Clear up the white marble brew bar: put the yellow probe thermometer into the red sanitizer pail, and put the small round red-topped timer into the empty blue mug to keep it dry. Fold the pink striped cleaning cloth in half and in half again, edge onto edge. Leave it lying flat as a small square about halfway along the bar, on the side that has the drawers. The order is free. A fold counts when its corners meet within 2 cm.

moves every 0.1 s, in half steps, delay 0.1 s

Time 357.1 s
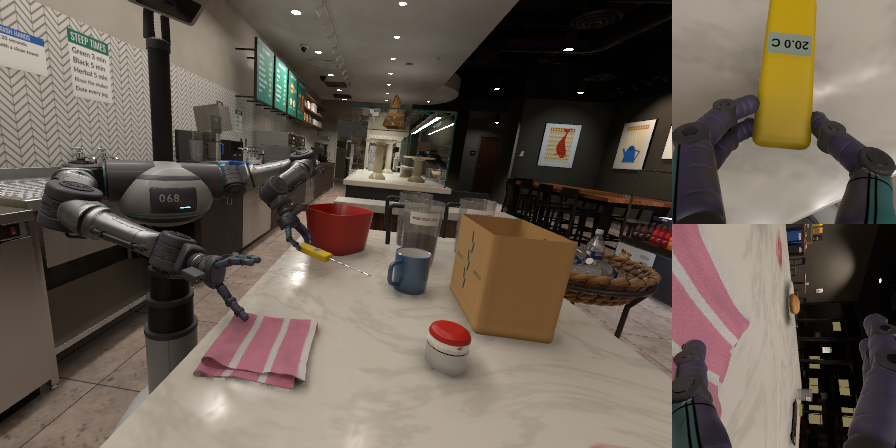C513 R464554363592515463513401494083t500449596i508549597m492549597e372534390 L482559444552577462440501420026t500518595i508481596m492481596e474510512

R407510484498464499500 L492500487500534500500
R407512484500464500500 L492502487500534500500
R407512482500464500500 L492504487502534501500
R407512482500464500500 L492506487502534501500
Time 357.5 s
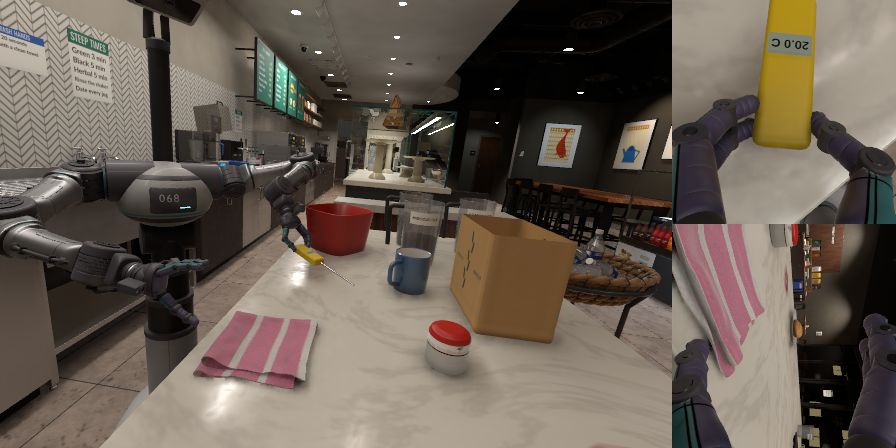C513 R445556359598514488514401498083t500450596i508549597m492549597e352544385 L480560441540577451422501438026t500518595i508481596m492481596e473512515

R406512483500464500500 L492506487502534501500
R407512484500462500500 L494506488500536500500
R410512484500464500500 L494506491500536500500
R425510487500470500500 L494506491502534501500
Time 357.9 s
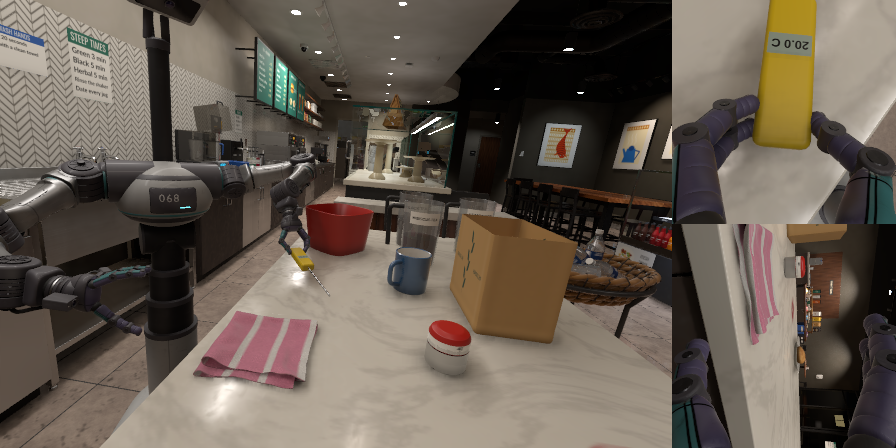C513 R425559355598514514514401502083t500450596i508549597m492549597e342547386 L479562438526578442408501460026t500518595i508481596m492481596e473513516

R443508490500476500500 L494506491502534501500
R468504494500486500500 L494508491502536501500e501502498
R488502499500494500500 L494506491502534501500e502504497
R499500502 L494504491500530500500
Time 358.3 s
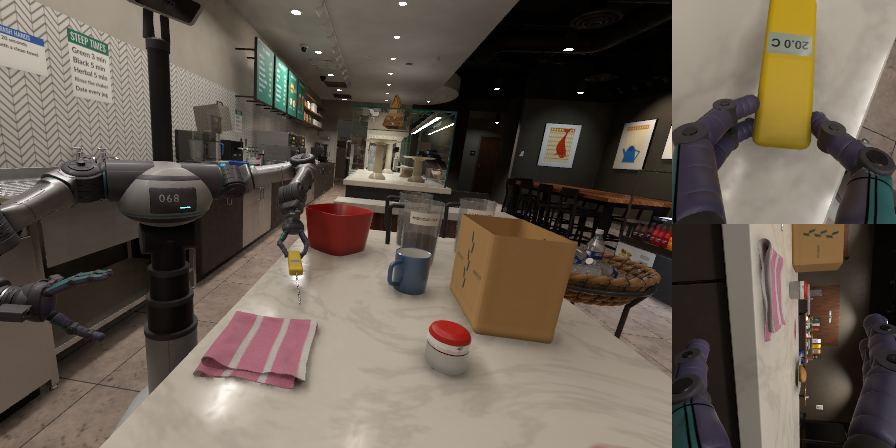C513 R417560354596514525514401504083t500450596i508549597m492549597e341547386 L478563436512578439402500482026t500518595i508481596m492481596e473513516

L496504492500522500500
L498502496500512500500
hold
hold
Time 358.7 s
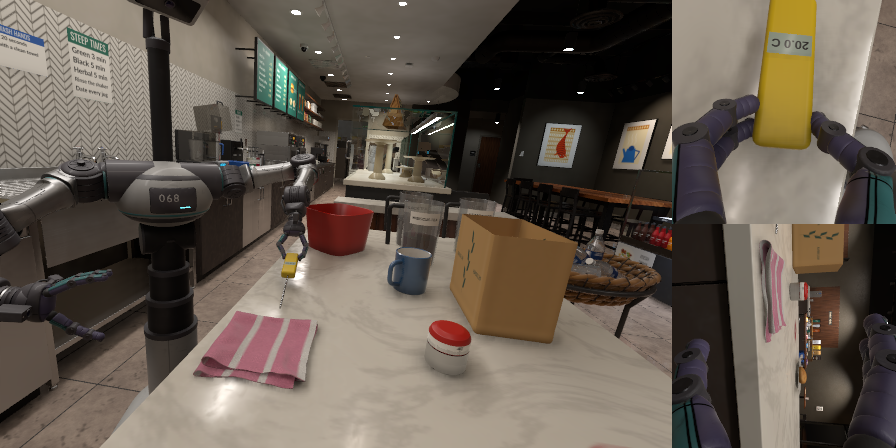C513 R417560354596514525514401504083t500450596i508549597m492549597e341547386 L477564435504579438400500495026t500518595i508481596m492481596e474513515

R500502520500502500500
R499504539501504498500
R499506556500504497500
R499506569500504497500
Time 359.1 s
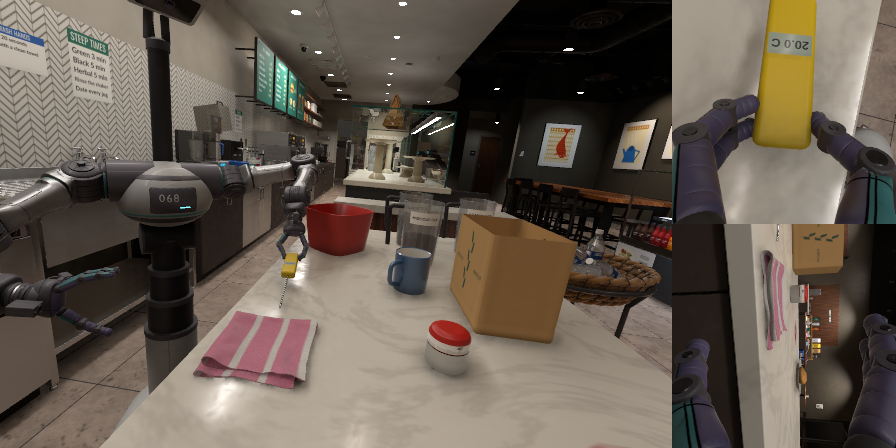C513 R417561361596513523513401503083t500450596i508549597m492549597e334548387 L477564435504579438400500495026t500518595i508481596m492481596e474514515

R499508573501504498500
R497508575501506498500
R499508576500506497500
R499506573500504497500
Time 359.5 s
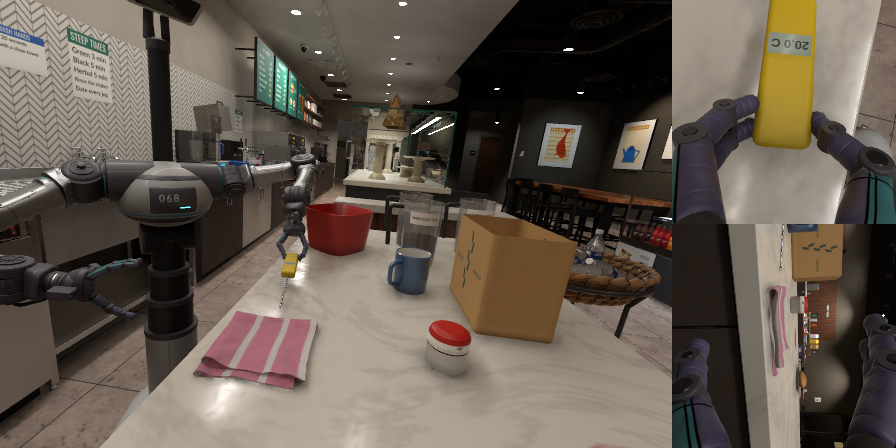C513 R417563375597512520512401503083t500450596i508549597m492549597e326549390 L477564435504579438400500495026t500518595i508481596m492481596e474514515

R500506562501504498500
R500504547501504498500
R500502527
hold
